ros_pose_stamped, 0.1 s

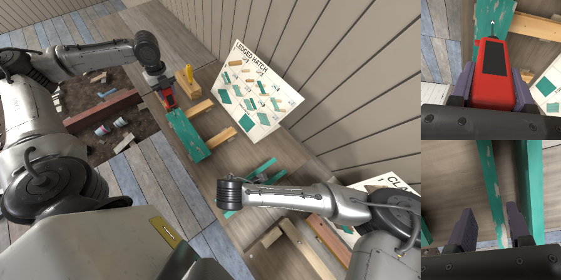R 298 -8 152, 30 -8 -95, -29 -96 -1, 42. L 384 435 259, -4 -14 -99, 97 -26 -1, 42. Base. Head 41 68. Camera 203 38 718, 28 25 -93, 66 -75 0
right_pose: {position: {x: 0.2975, y: -0.0084, z: 0.1519}, orientation: {x: 0.977, y: -0.145, z: 0.157, w: 0.020}}
right_gripper: {position: 0.0418}
left_pose: {position: {x: 0.3843, y: 0.4345, z: 0.2585}, orientation: {x: 0.790, y: 0.609, z: -0.059, w: 0.040}}
left_gripper: {position: 0.0418}
base: {forward: 0.0000, left: 0.0000, turn_left: 0.000}
head: {pan: 0.719, tilt: 1.183}

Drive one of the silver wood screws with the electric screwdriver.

right_pose: {position: {x: 0.2968, y: -0.0095, z: 0.1517}, orientation: {x: 0.977, y: -0.145, z: 0.157, w: 0.020}}
left_pose: {position: {x: 0.3820, y: 0.4325, z: 0.2487}, orientation: {x: 0.796, y: 0.602, z: -0.051, w: 0.039}}
left_gripper: {position: 0.0310}
